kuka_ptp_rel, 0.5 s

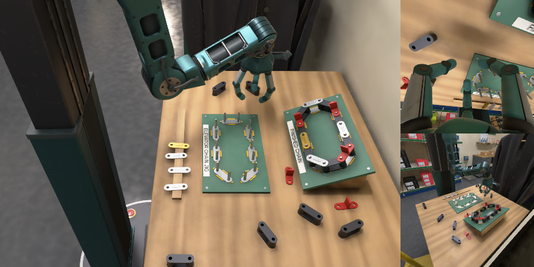R joints -21 3 107 28 -86 132, 385 167 74, -2 -5 -100, -29 -95 5, 50, tips 0 -33 152, 29 17 152, -29 17 153. Torso joints 807. Base. Camera 177 -681 752, 4 71 -70, 100 -5 1

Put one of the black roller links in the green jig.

PTP_REL {A1 -7.00, A2 9.17, A3 -12.48, A4 5.07, A5 -0.82, A6 -9.49}
GRIP(49.5)
